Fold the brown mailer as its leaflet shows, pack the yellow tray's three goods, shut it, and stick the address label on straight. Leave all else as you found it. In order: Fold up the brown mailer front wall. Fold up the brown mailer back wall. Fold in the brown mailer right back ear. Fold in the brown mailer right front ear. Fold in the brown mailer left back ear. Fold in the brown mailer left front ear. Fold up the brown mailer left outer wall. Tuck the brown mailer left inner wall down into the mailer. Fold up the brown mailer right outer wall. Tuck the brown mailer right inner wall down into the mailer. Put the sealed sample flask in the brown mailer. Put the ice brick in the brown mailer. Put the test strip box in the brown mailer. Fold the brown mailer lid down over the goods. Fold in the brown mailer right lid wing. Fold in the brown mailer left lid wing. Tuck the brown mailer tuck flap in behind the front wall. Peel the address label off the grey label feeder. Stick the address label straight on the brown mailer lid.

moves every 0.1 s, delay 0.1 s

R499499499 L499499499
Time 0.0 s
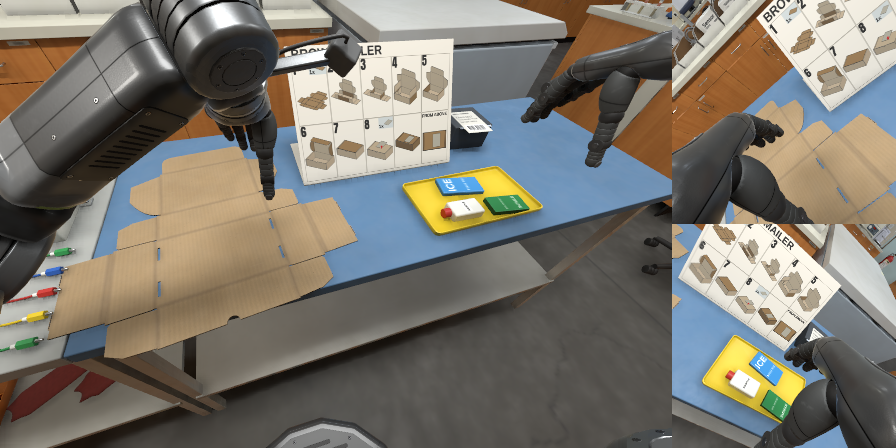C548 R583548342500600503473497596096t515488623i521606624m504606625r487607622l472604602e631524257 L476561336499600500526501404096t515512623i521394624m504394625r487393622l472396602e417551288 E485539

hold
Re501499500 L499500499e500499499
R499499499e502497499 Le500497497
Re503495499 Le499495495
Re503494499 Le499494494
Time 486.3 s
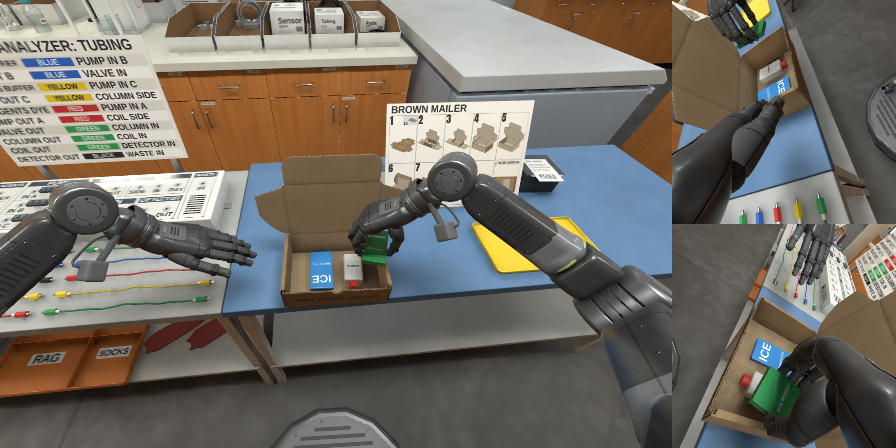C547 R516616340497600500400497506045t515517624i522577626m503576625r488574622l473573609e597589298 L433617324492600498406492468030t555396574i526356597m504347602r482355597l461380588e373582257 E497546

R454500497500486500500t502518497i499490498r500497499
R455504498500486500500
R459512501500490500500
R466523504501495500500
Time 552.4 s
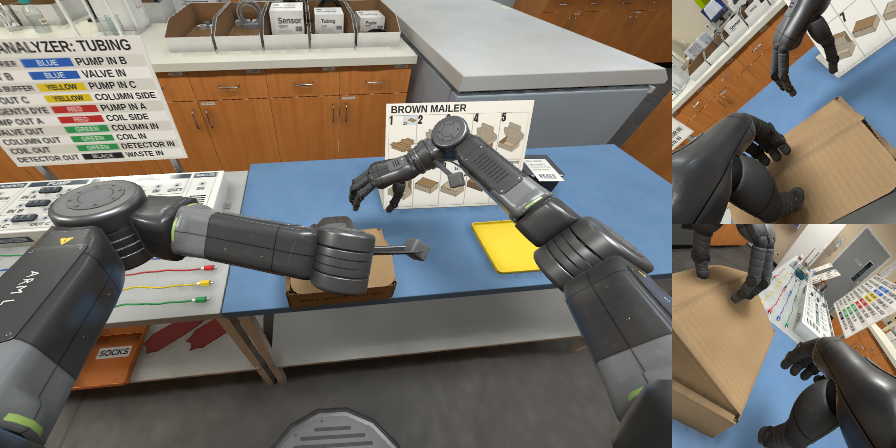C547 R520614372477597499403477489073t515503625i521591625m504591625r488591621l473589609e584577310 L503609332498599515510515402041t516481624i521425626m504425625r487424621l473423610e427564311 E497546

R477523499497502493500l499504499
R477525497497501494500
R482528495498501496500e485507502
R488528492499501498500
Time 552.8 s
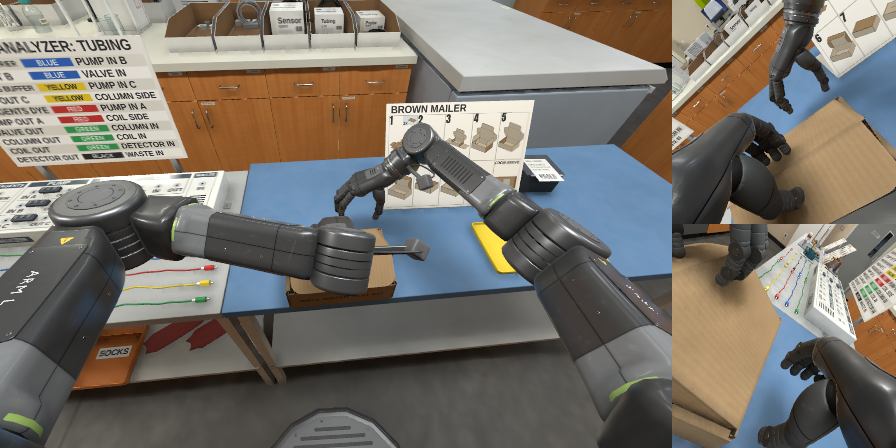C547 R512624372486599494401486493073t515503625i521591625m504591625r488591621l473592608e575578312 L503609332498599515510515402041t515481625i521425626m504425625r487424621l473423610e427564311 E497546

R495523490 Lt499499499
R498516489500500500500
R500507493
R500502496
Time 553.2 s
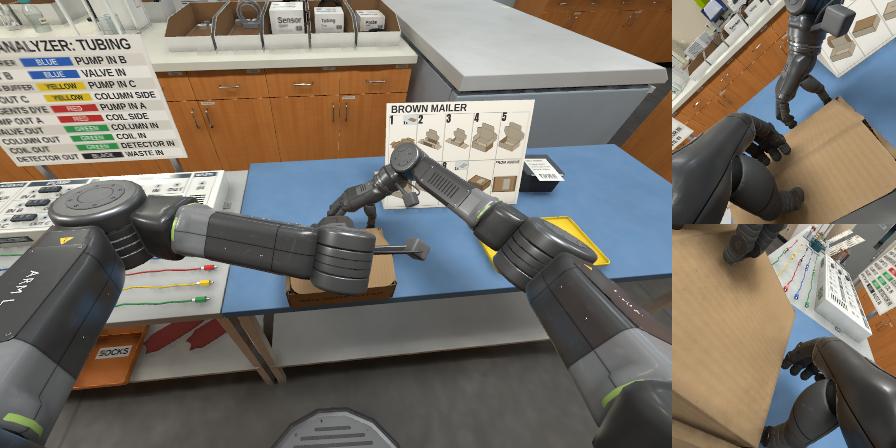C547 R510633369487599493401487493073t515503625i521591625m504591625r488591621l473592608e576582310 L503609332498599515510515402041t515481624i521425626m504425625r487424621l473423610e427564311 E497546

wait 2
Lt499499500
L499500498501500500500t499502500i500498500m500497500r500498500l499497500
L500501496503500500500
L500503495505500501500t499505500i500496500m500495500r500496500l500495500
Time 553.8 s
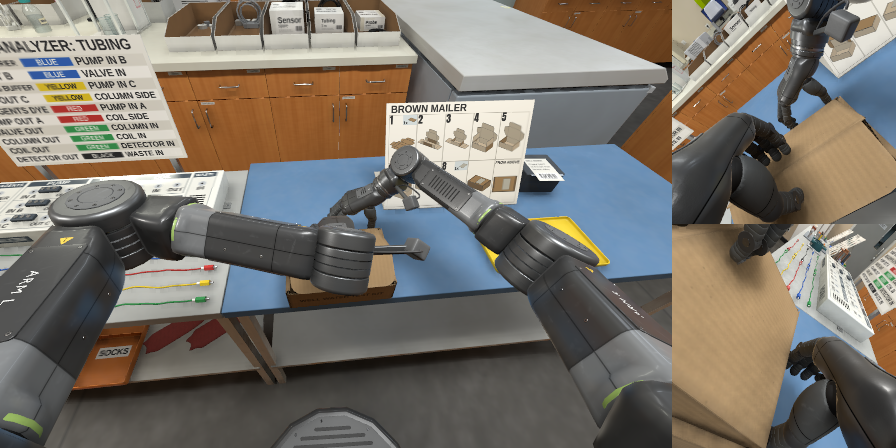C547 R510633369487599493401487494073t515503625i521591625m504591625r488591621l473592608e577582310 L503609332498599515510515402043t515482624i521424626m504424625r487423621l473422610e427564311 E497546

L500503495506500501500t499506500
L500503497507500501500t500507500i500495500m500496500r500495500l500496500
Ri501499500 L500504498508500500500t500506501i500497500r500497500
L500505498509500500500t500505501i500497500m500498500r500497500l500498500
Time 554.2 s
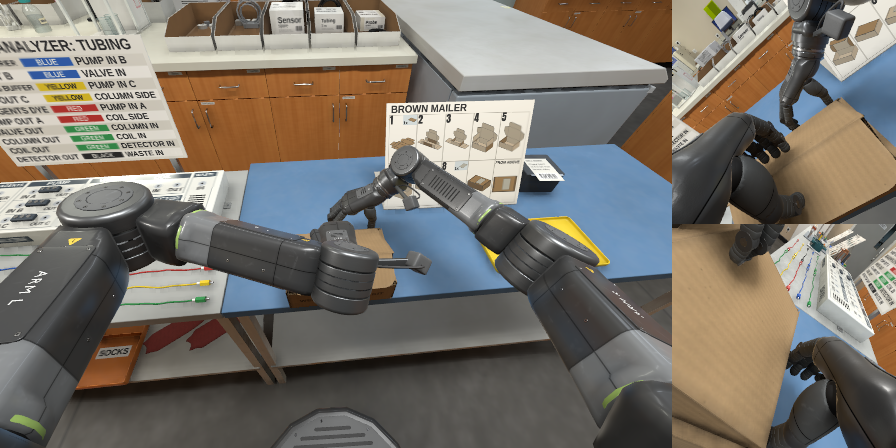C547 R510633369487599493401487494073t515503625i521591625m504591625r488591621l473592608e577582310 L503610331497597523509524403054t514488624i521419626m504419625r487419621l472416610e429565311 E497546

L499505497510500501500t501503500e507501501
L499504498510500501500
L500504499509500501500
L500504500507500501500t501499500
